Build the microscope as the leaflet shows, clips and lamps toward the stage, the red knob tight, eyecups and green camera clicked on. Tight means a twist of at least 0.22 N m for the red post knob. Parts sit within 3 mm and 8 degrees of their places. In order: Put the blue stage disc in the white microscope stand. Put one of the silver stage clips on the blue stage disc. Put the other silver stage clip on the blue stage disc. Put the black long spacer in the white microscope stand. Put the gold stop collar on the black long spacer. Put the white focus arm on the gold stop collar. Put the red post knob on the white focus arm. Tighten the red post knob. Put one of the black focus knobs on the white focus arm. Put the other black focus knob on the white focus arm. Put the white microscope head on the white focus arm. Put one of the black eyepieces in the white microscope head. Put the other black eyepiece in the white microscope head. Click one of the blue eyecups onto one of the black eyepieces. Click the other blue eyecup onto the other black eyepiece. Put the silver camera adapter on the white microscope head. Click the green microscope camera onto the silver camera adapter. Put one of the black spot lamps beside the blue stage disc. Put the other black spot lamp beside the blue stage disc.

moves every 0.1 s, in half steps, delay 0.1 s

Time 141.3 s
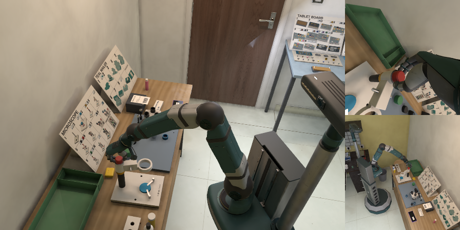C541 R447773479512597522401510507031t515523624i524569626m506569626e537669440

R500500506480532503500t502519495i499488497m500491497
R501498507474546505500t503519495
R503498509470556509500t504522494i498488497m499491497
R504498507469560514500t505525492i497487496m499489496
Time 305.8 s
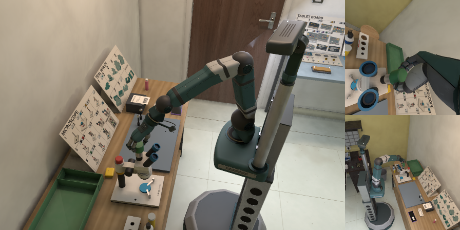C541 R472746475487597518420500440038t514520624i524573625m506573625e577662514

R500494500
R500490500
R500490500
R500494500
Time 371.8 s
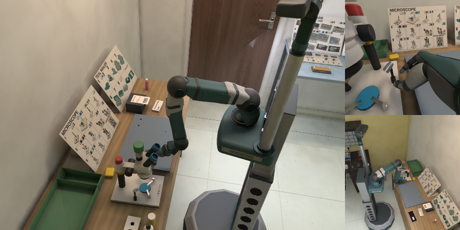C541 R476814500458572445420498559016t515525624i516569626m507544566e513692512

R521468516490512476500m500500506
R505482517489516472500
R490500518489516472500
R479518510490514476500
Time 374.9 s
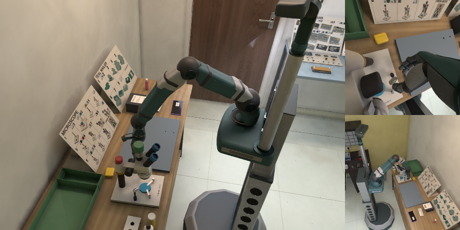C541 R469798499524580445469560574039t515519625i524574625m506574625e523669513

Rt500499500i500499500m500499500
Rt500507499i500495499m500497499
R503502497t500501500i500499500m500499500
R506516489500496500500t500507499i500497500m500496499
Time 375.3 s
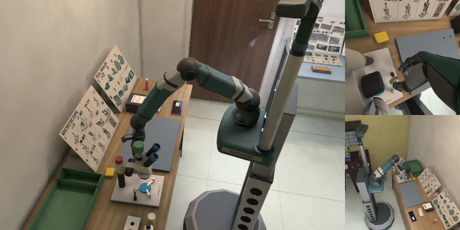C541 R469799498524580445469560573030t515524624i524569625m506570625e523670513

R509530478500492500500t500499500i500501500m500500501
R507530476500492500500t500499500i500501500m500501500
R507522485500494500500
R504512493
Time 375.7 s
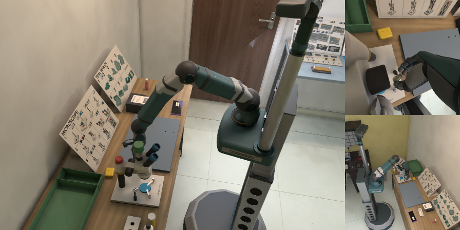C541 R470804494527580446466560572029t515525624i524569625m506569625e521673511

hold
hold
hold
Rt500504500i500496500m500496500
hold
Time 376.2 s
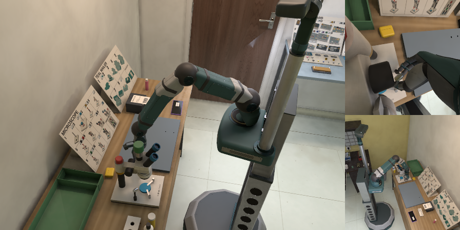C541 R471805494527580446465560572030t515524624i524569625m506570625e521674510

Rt500504500i500496500m500496500
Rt500504500i500496500m500496500
Rt500504500i500496500m500496500
Rt500504500i500495500m500496500
Rt500504500i500495500m500496500
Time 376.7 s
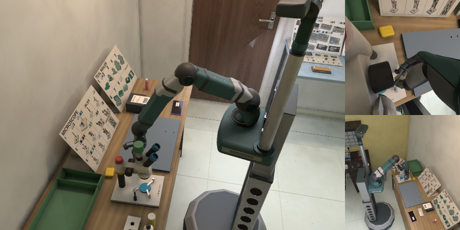C541 R471805494527580446465560572018t515530624i524563625m506563625e521674510

Rt500504500i500495500m500496500
Rt500499500i500495500m500495500
Ri500501500m500495500
R501500501500506500500t500505499i499498499m500499499
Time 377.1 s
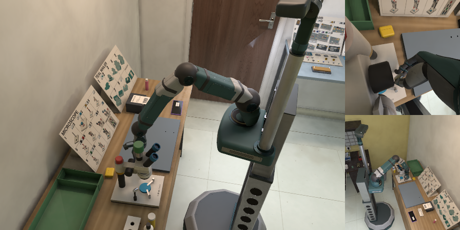C541 R471805494527580446465560572013t515531625i524558626m506560626e521674510

R501498501500518500500t501511498i499497499m500500499
R501498501500524500500i499496499m500499499
R501498501500520500500m500497499
R501500501500512500500i499495498m500495498
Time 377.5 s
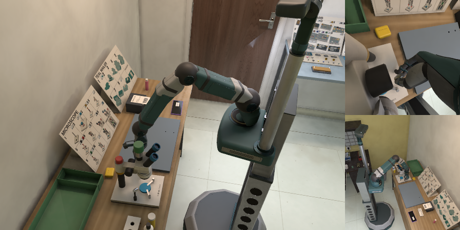C541 R471805494521580444473560575011t515533625i524559626m506560626e521673510

hold
Rm500496498
hold
hold
R500498500t500504499i500497499m500498499
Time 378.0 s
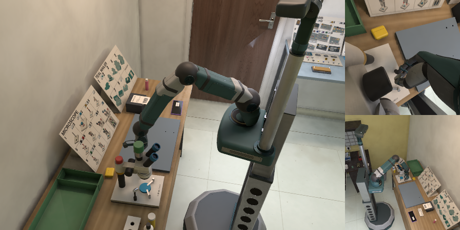C541 R471805494518580443477560576011t515533625i524558625m507559625e522673510

Rt499500500i500500501m500500501
Rt500498500i500502500m500502500
R500496503t500496500i500504500m500504500
R497482514500504500500t500490500i500511500m500510499
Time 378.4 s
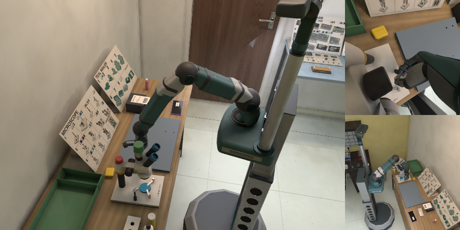C541 R471805494518580443477560576014t515531625i524560626m507561626e522673510

R494468523500506500500t500492500i500510500
R495470521500506500500t500496500
R496480515m500501500
hold
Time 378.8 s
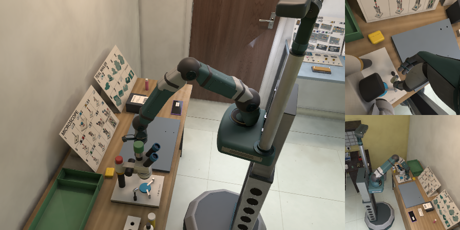C541 R470799498516580442480560577031t515523625i524570626m507570625e523669512

R499498501
hold
hold
R502514490500486500500
R502528479500472500500
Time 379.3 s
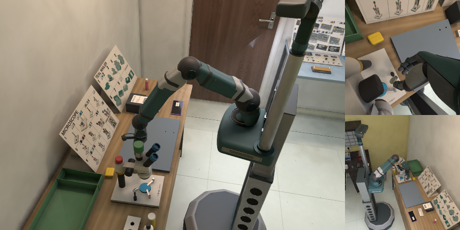C541 R470800498518580443477560576031t515524625i524570626m507570625e523670513

R503530477500478500500
R506524483
R506514492499498501500
hold
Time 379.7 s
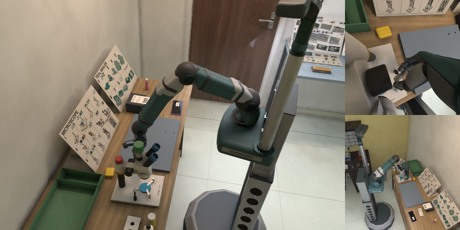C541 R471805494524580445469560574031t515524625i524570626m507570625e521673510

hold
R500500500500500500500
Rt500507500i500494500m500495500
hold
Rt500507500i500494500m500495500
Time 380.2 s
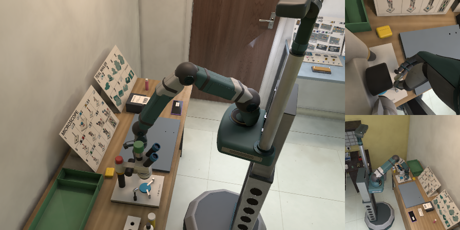C541 R471805494524580445469560573025t515527625i524567626m507567625e521673510

Rt500506500i500494500m500495500
Rt500506500i500494500m500495500
Rt500501499i500493499m500495500
R500500500i500493499m500495500
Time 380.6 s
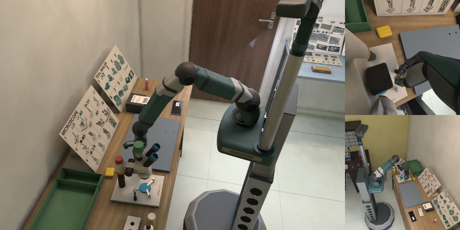C541 R471805494524580445469560573013t515532625i524560626m507561626e521673510

Rt500505499i499498500m500499500
Rt501511498i499498499m500499499
Rt502515496i499497498m500498498
Rt502514496i499494498m499495498
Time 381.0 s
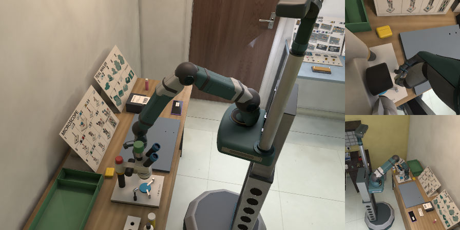C541 R471805494524580445469560573011t515533625i524559626m507560626e521673510

Rm499495498
R500500500500502500500i498493498
R500500500500510500500
R500500500500518500500
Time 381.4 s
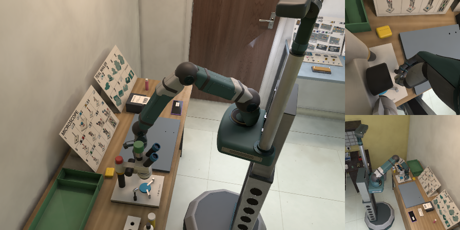C541 R471805494523580444470560574010t515534625i524559626m506560625e521673510

R501500501500518500500
R503500500500512500500
R500500500500506500500
R500500500
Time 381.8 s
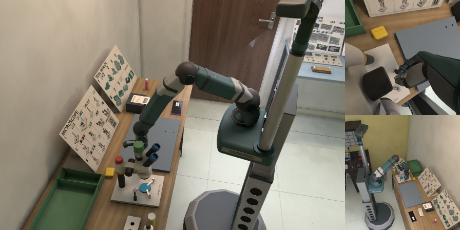C541 R471805494517580442478560577010t515534625i524559626m506560625e522673510

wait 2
Rt501509497i499495498m500496498
R499498501t500503499i500498499m500499499
Rt500499500i500501500m500501500
R500496503500502500500t500497500i500503500m500503500
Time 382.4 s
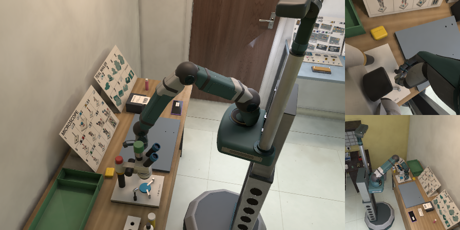C541 R471805494516580442478560577011t515534625i524560626m506560625e522673510

R498482513500504500500t500495500i500505500m500505500
R494470523500506500500t501490500i500511500m500511500
R495472521t501492500i500508500m500507500
R496480515500502500500t500496500
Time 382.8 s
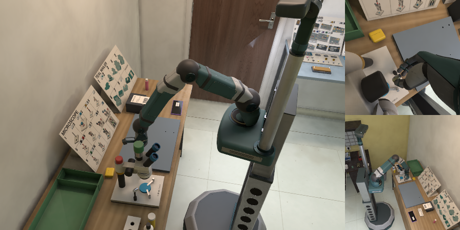C541 R470800497514580442481560578027t515526625i524568626m506569625e523669512

R498490507500502500500i499500500
hold
R500500500
hold
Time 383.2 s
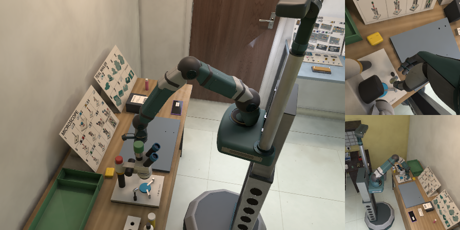C541 R469799498514580441482560578031t515524625i523570626m506570625e524668513

R501494504t500495500i500505500m500505500
R502470523500500503500t500493500i500507500m500507500
R509442541500498506500
R533424554500492508500
R557420556501484513500
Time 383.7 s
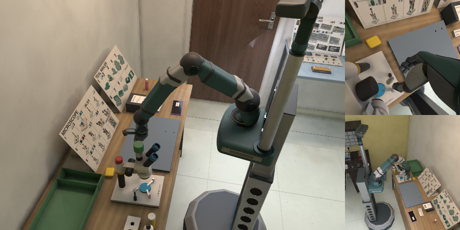C541 R470792503512580441480560578043t515518625i523576626m506576625e528663516

R573428549503482517500
R583438542503482520500
R576446535505480520500
R563452528505480517500
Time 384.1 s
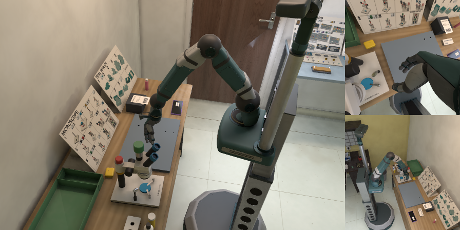C541 R485776514509582444463555575045t515517625i523577626m506577625e545645522

R546458522505486511500
R531466517504494507500
R518476513
R510484507
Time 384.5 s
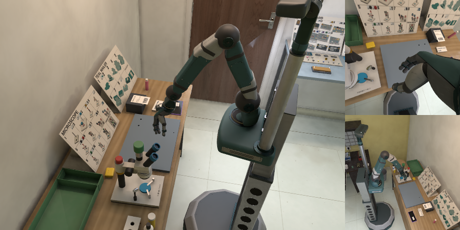C541 R496767519505585448450547572045t515517625i523577626m506577625e561637523

R504492504
hold
R500500500
hold
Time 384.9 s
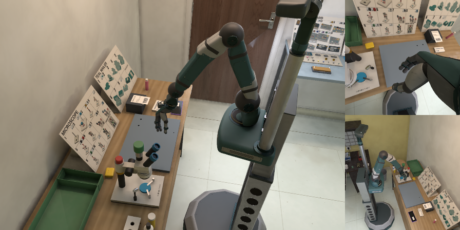C541 R497765520505585448450547573045t515517625i523577626m506577625e564636524

hold
hold
hold
hold
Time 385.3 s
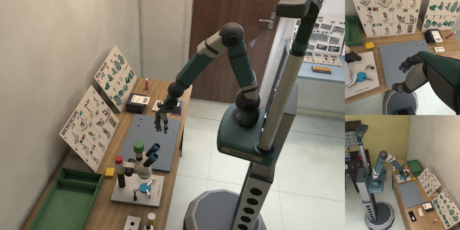C541 R497765520506585448450547573045t515517625i523577626m506577625e564636524

hold
hold
